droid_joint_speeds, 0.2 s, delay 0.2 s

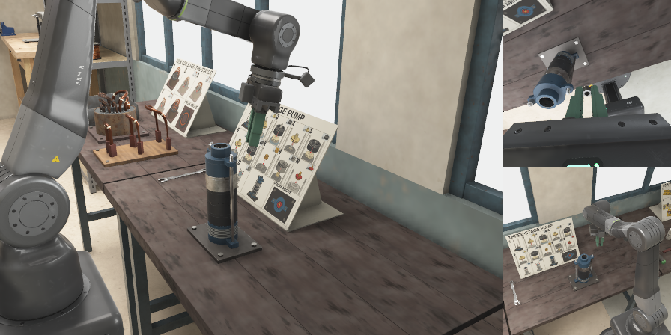R joints -10 30 77 6 84 25, 518 51 293, -20 5 -98, -27 -96 0, 12. Torso joints 472. Base. Camera 32 -769 606, 47 80 -37, 86 -51 0

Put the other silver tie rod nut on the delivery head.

[-0.14, -0.03, 0.04, -0.10, 0.00, -0.55, 1.00, 0.000, 0.000, 0.000, 0.00]
